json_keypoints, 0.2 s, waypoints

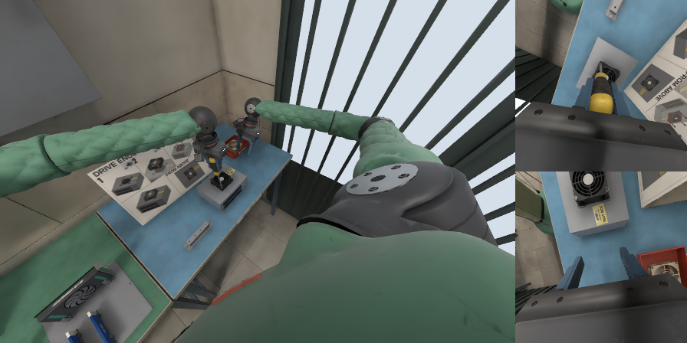R 680 -401 164, -11 41 -91, 96 28 1, 66. L 586 -201 254, 0 0 -100, 86 52 0, 29. Base. Head -38 50. Camera 124 -54 771, 50 -39 -77, -62 -79 0
{"right": {"points": [692.5, -450.0, 272.8, 638.4, -412.8, 163.6, 720.7, -388.6, 164.8]}, "left": {"points": [586.1, -201.0, 374.3, 606.7, -188.4, 254.3, 564.9, -213.5, 254.4]}, "base": [0.0, 0.0, 0.000], "head": [-0.664, 0.872]}

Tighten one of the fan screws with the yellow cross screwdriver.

{"right": {"points": [692.6, -450.3, 272.6, 638.5, -413.0, 163.5, 720.8, -388.8, 164.6]}, "left": {"points": [587.1, -200.1, 370.8, 595.4, -195.3, 250.8, 578.1, -205.3, 250.9]}}
